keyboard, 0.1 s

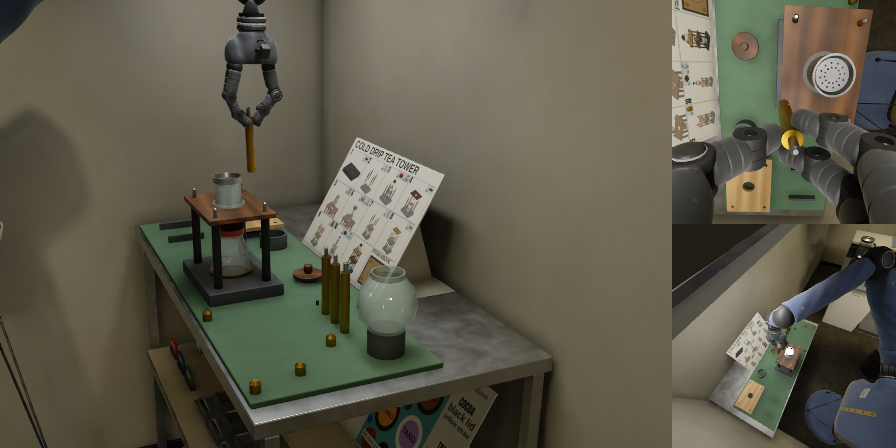R -177 280 1609, -3 100 -2, -92 -3 -40, 0, tips 0 -12 175, 15 15 178, -15 5 176. Base. Camera 643, 0 31 95, 100 -1 0

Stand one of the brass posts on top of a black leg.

> a7 f5 w8
